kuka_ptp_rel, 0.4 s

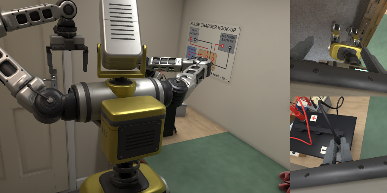R joints 109 62 -107 115 -120 108 -65, 446 -395 332, 24 -64 -73, -93 -37 2, 11. L joints 141 41 -84 118 144 -104 86, 231 131 517, 0 0 -100, 0 -100 0, 110. Torso joints 482. Base. Camera -652 283 754, 82 -45 -35, -45 -89 7

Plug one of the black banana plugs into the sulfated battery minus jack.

R: PTP_REL {A1 0.19, A2 -1.07, A3 0.08, A4 2.45, A5 -2.02, A6 0.18, A7 0.42}
R: GRIP(0.5)
